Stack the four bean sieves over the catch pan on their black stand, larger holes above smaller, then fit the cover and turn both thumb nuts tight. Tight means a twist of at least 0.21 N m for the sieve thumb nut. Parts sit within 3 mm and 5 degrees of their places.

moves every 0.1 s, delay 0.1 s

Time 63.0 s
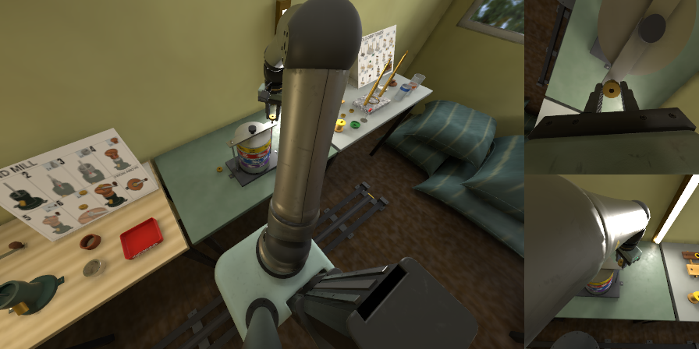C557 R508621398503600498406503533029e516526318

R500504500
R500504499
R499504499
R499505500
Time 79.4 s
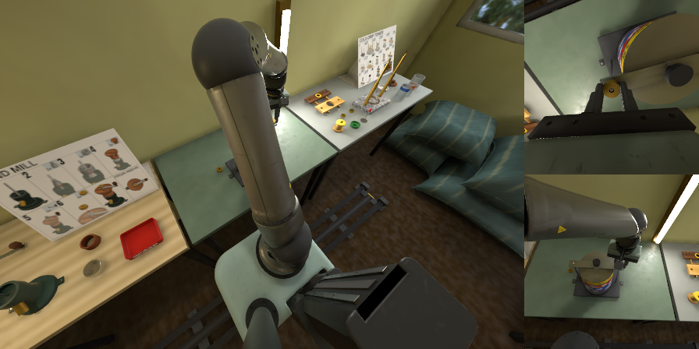C557 R508626398502600500404502471027e484532320

R501500499500531500500
R500500499500511500500
hold
hold
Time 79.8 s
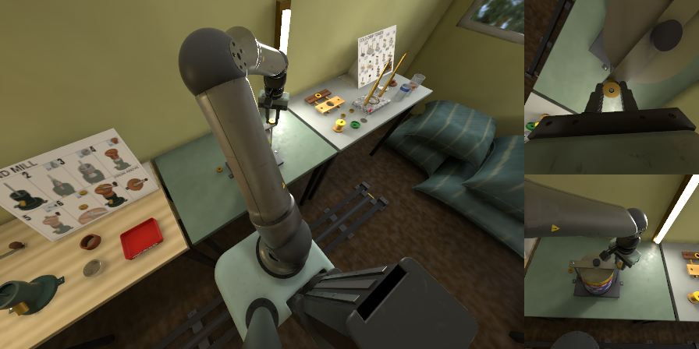C557 R507626398502600499402502520027e479535321

R500500499500499500519
hold
hold
hold
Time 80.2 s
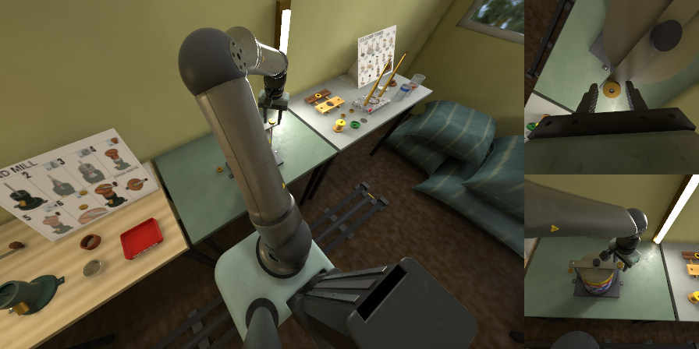C557 R508626398502600499402502520046e479534321

R500499500
R501491499e494502498
R499481499500499499500e491501494
R491476497500493499500e496496488
R482475494500486500500e502490482
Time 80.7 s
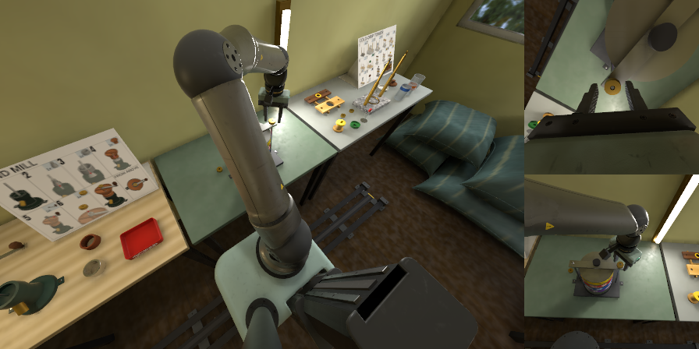C557 R507622398503600499402503519046e477534319

R470479488500480500500
R458486483500477500500
R453492481499475500500
R452496481499474500500
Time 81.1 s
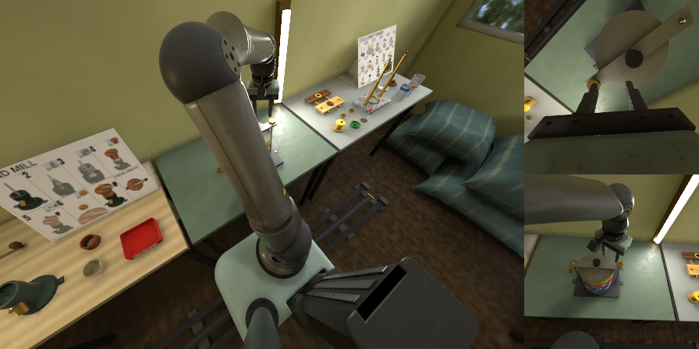C557 R495613392503600500400503492046e478529309

R452499482500474500500
R451500482500475500500
R451503482499475500500
R451506482500475501500
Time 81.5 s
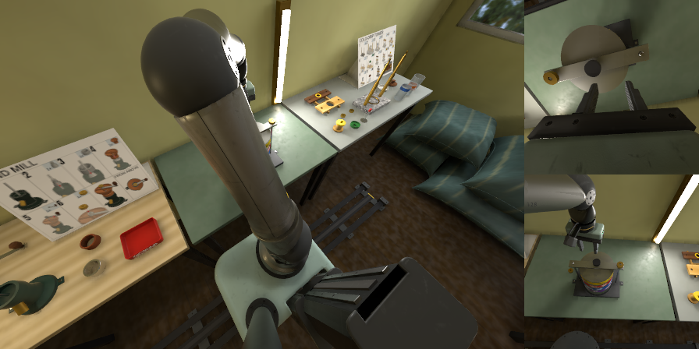C557 R474612384503600501411503454046e478526300

R454512483500475501500
R457518484500474500500
R462529485500474500500
R468538486500475500500
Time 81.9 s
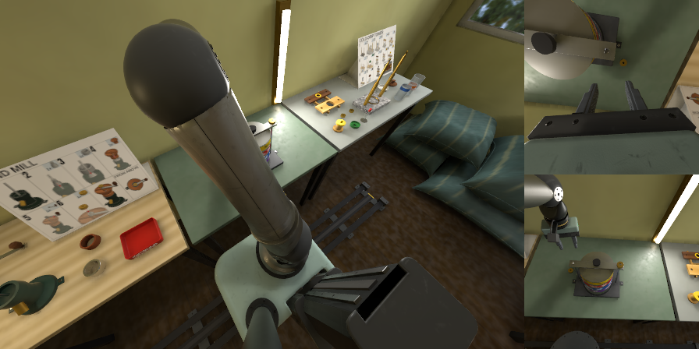C557 R454617377503600502436503423046e475527297

R477545490500475500500
R485549494500475501500
R493551497500475501500
R498551499500474500500
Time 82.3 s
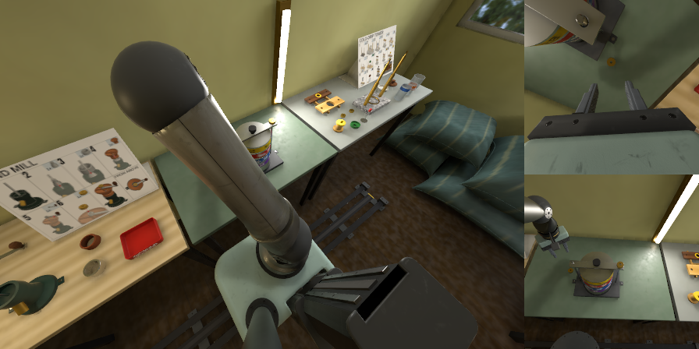C557 R443639373502600503474503403046e466533303

R502552500500474500500
R505550501500476501500
R506544501500479501500
R505536502500483500500
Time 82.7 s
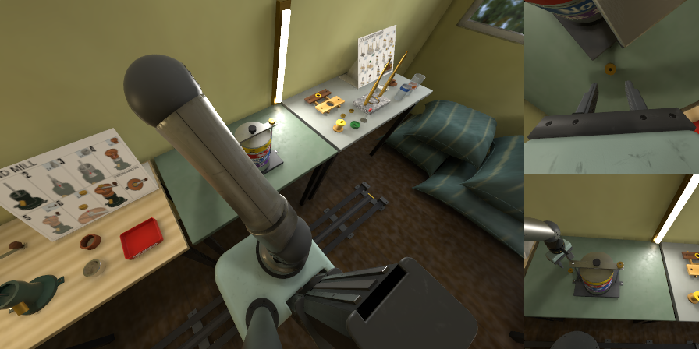C557 R445661373501600503512503401046e461541314

R503525502500491500500
R501516501500497500500
R500508500
hold
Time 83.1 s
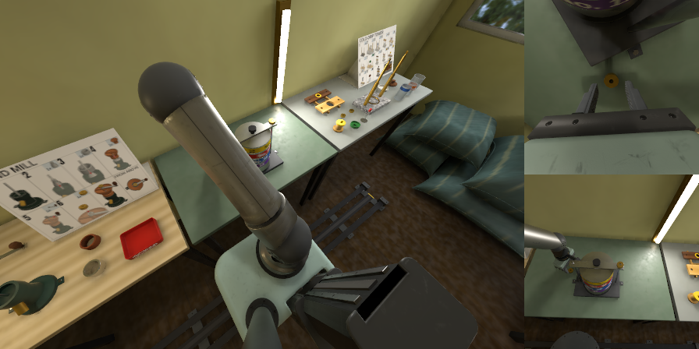C557 R446672374501600503524502403046e460545318

hold
hold
R500507500
R500514501
R500517501
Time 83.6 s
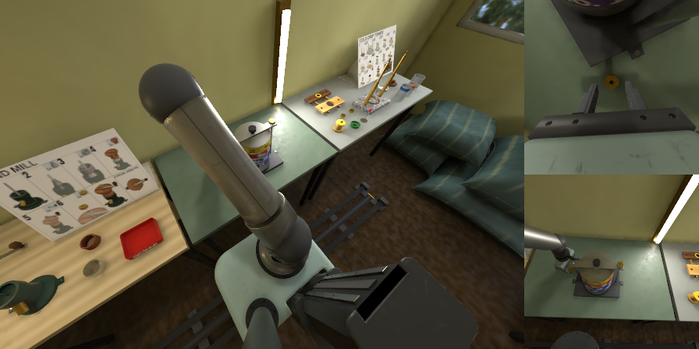C557 R446674374500600503524502403046e459547320

R500515500
R500511500
R500507500
hold
